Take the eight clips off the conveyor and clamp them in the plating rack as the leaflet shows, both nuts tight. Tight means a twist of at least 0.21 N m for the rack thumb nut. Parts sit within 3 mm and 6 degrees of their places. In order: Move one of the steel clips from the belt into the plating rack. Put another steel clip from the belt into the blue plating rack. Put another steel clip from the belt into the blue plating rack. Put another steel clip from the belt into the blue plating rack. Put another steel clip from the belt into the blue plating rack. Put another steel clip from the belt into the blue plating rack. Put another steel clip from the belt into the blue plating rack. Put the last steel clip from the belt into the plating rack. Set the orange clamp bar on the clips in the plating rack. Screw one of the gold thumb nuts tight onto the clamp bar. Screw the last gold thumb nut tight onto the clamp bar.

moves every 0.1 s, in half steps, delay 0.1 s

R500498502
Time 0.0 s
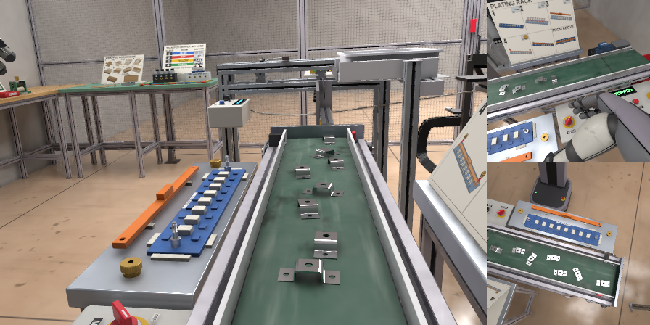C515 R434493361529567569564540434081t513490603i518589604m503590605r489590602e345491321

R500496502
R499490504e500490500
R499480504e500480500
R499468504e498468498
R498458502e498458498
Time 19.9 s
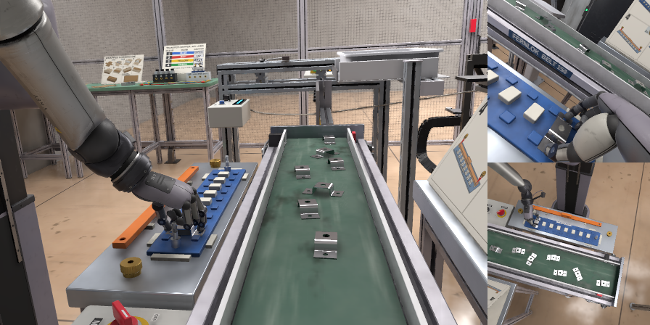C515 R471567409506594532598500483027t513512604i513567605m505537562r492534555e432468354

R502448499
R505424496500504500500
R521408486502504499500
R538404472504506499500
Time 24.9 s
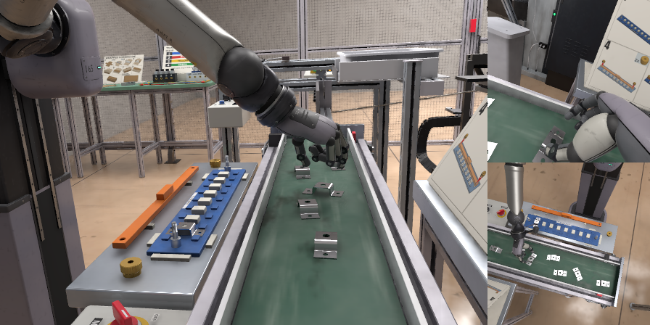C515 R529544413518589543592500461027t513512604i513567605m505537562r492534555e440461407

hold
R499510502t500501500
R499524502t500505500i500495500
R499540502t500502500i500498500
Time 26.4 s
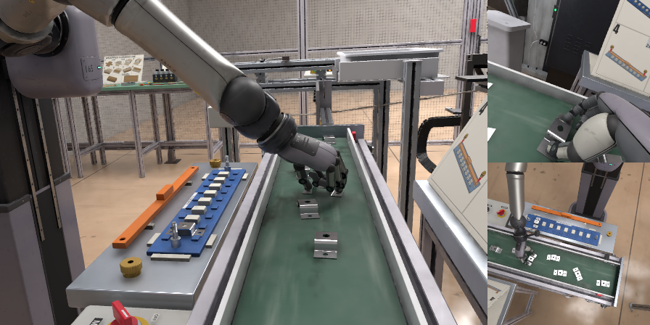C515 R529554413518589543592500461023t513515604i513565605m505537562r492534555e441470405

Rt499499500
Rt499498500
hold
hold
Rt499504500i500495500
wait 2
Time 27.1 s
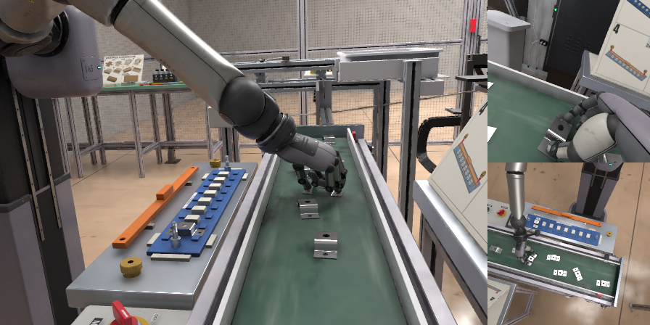C515 R529555413518589543592500461022t513515604i513563605m505537562r492534555e441469405

Rt500505500i500496500
R500500500i499500500
Ri500496499
Rt500507498i501491498m500500498r500500498
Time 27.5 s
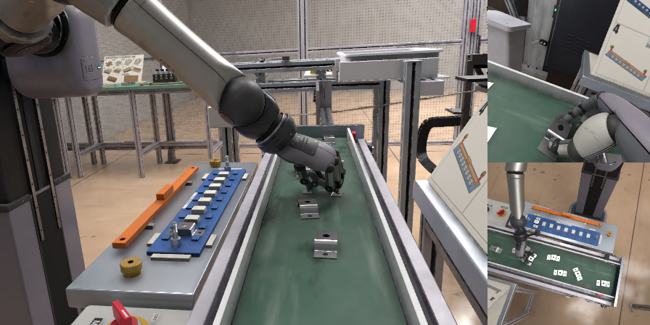C515 R529554413518589543592500461017t514519605i513560605m505537562r492534555e441469405

Rt500511497i502488497m500500497
R499488502r500500498
R499468502t499508499i501492499m500500497r500500498
R487444504500498500500t499504499i500495499m500500497r500500498
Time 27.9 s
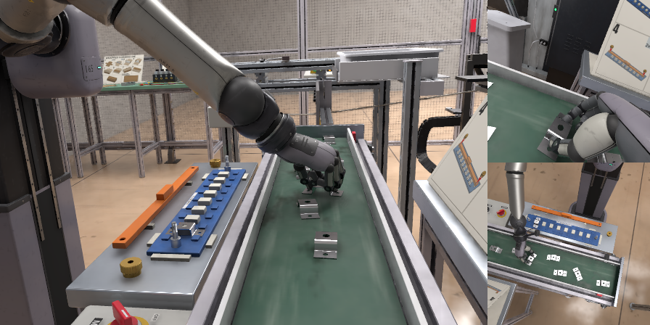C515 R529554413518589543592500461014t513520604i513558605m505537559r492534553e441469405

R465428508500494500500t500504499r500500498
R432434509500490500500i500495499m500500497r500500498
R403460511500486500500t501506499
R383488514500486500500t501508499i500494499r500501498
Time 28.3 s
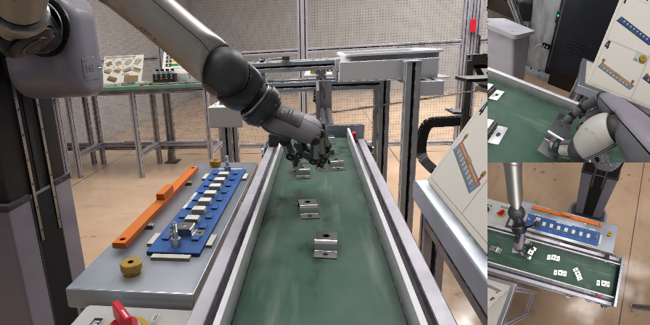C515 R521543414517589543593500464015t513519604i513558605m505537556r492534551e435459403

R378508518500486500500t501509498i501492498m500501498
R377520520500486500500t501510498i501490498r500501498
R381530519500484500500t501510498i502489498r500501498
R382538517501484502500t501512497i502488497m500500499
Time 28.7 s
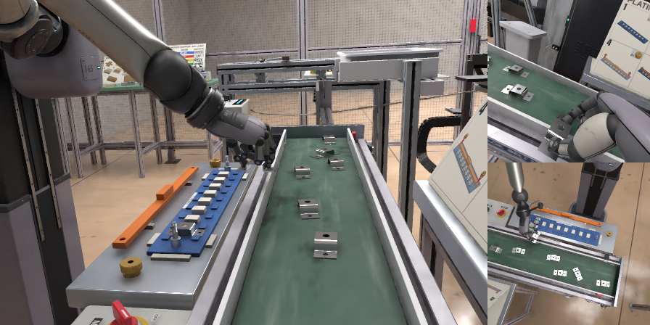C515 R499544416513589544596499472015t513520604i512558605m505538554r492535549e418456395

R382544517501484502500
R393552518502486501500
R411564517502486499500
R437568514
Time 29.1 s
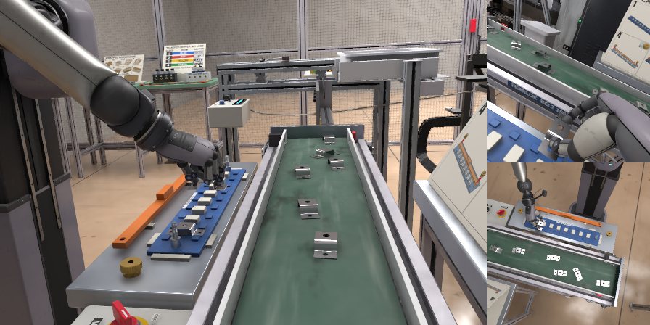C515 R479553419509588546598499481015t513520604i513558605m505538553r492536547e402462389

R465560508t501508498i501493498
R487542504499498502500t501504499i500496499
Rm500500501r500500501
Rm500500502
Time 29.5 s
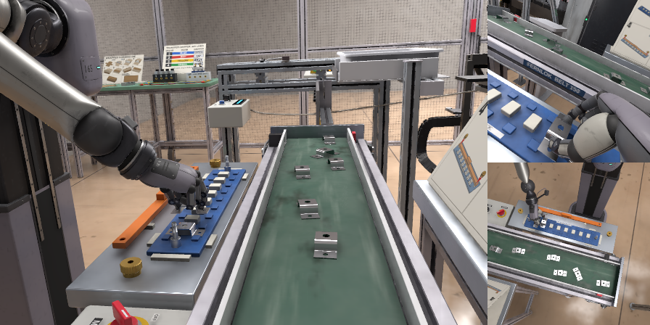C515 R473563420508588546599500484016t513520604i513558605m505538553r492536547e396472386

hold
hold
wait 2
R502500501
hold
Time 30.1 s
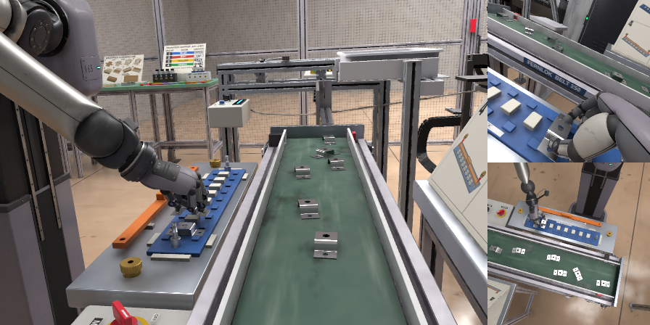C515 R473563420507588546599500484016t514520604i512558605m505538555r492536548e396473386

hold
hold
R501504502500498500500
R502510499
R502512499
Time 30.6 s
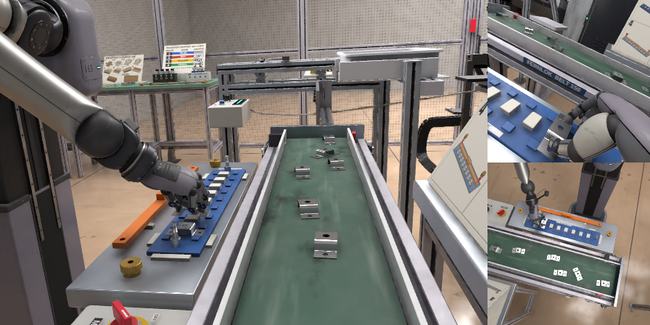C515 R473563420507588546599500485016t514520604i512558605m505538555r492536548e397473386

R500512500
R501510502
R501508502
R501508502
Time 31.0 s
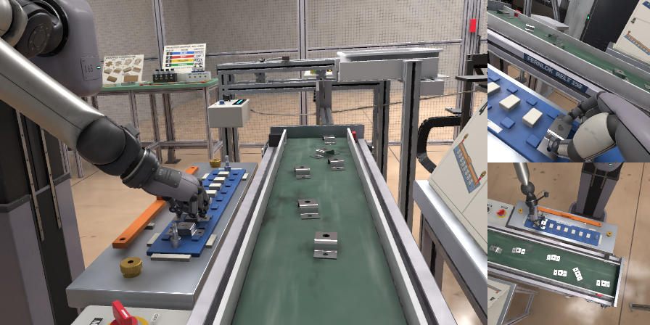C515 R473566419507588546599500485016t514520604i512558605m505538555r492536548e397475386

R501506502
hold
R501502502
hold
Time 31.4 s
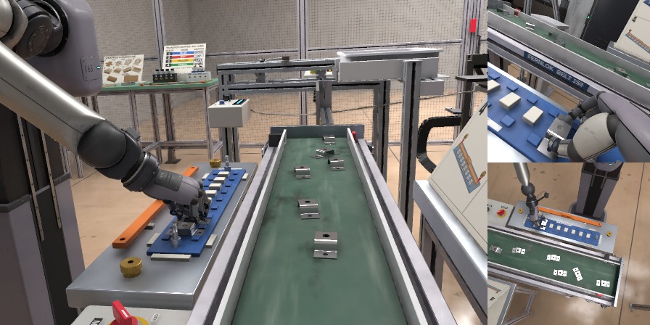C515 R473567420507588546599500485016t514520604i512558605m505538555r492536548e397477386

hold
hold
Rt499504500i501496500r500499501
Rt500501500i500499500r500500501
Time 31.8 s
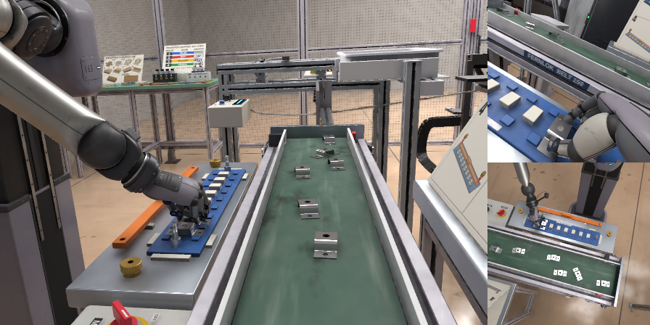C515 R473567420507588546599500485016t514520604i512558605m505538555r492536548e397477386

Rt500499500i500501500r500501500
Rt501498500i500502500r500501499
Rt501497500i500503500
Rt500496500i500504500
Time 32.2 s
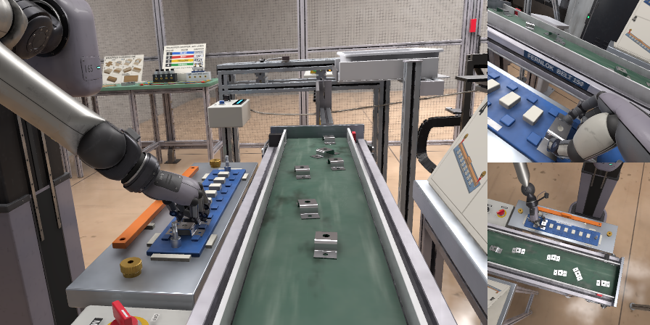C515 R473567420507588546599500485018t514518604i512560605m505538555r492536549e397477386

Rt499495500i500505500m500499503r500498503
Ri500504500m500500505r500498505
Rt499497500i500503500m500500505r500498506
Rm500500504
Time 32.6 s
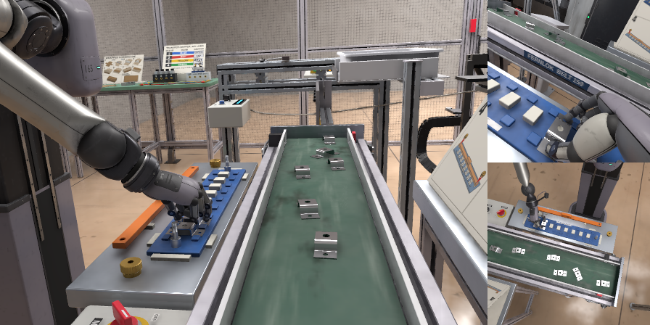C515 R473567420507588546599500485025t513514604i512565605m505537557r492535551e397477386

Rr500500503
Rm500500502
R501496502m500500501r500500501
R501488502
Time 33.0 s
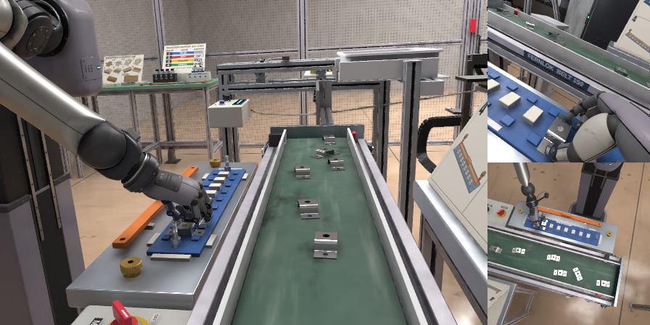C515 R473567420507588546599500485027t513512604i512566605m505537562r492534555e397477386

R501474502
R504456505500508500500
R508444506500518500500
R518442512500528500500
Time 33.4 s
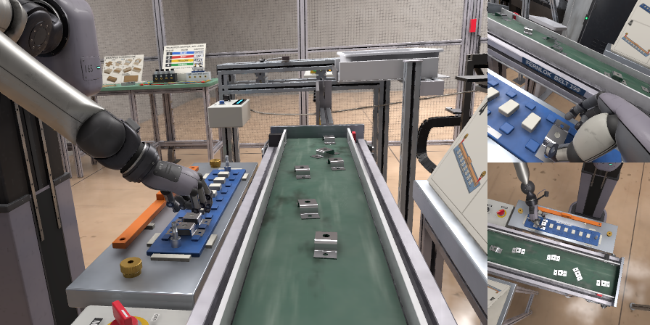C515 R474562420508588546598500482027t513512604i512566605m505537562r492534555e397473386

R529450515500536500500e515460508
R539460520500540500500e527476507
R544470523498542501500
R546474524498542501500
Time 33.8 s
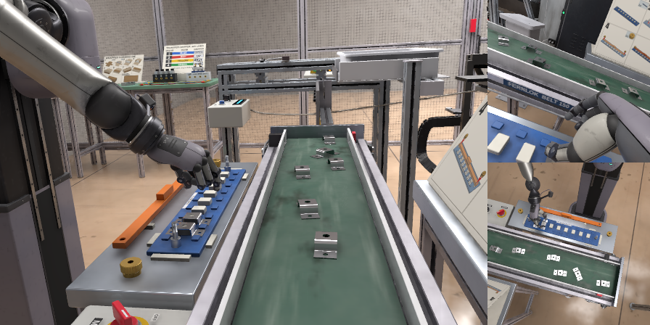C515 R479553422518588543592500461027t513512604i512566605m505537562r492534555e399465388

R549476526498542501500
R549476526500542500500
R549476528500542500500
R549474528500542500500
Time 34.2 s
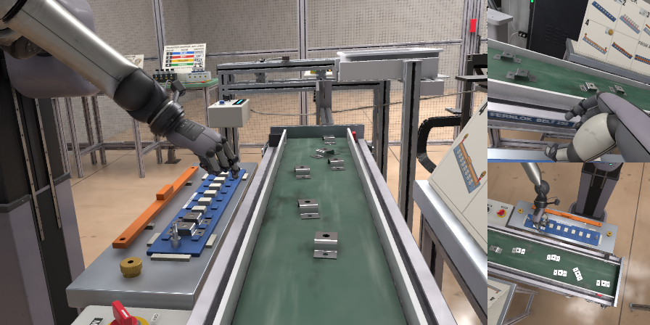C515 R489549426528589536579500438027t513512604i512566605m505537562r492534555e410463390

R551474527500542500500
R551476527500542500500
R552476529498542499500
R552478529498542499500e577488553
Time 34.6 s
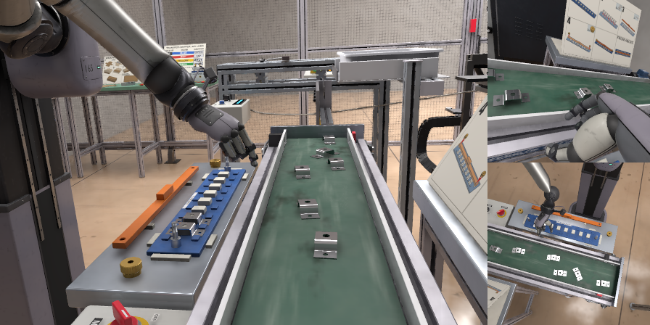C515 R498545430537589528559500420027t513512604i512566605m505537562r492534555e424459396

R552480529498542501500
R552484529500542500500
R552486529500542500500
R554490528500542500500
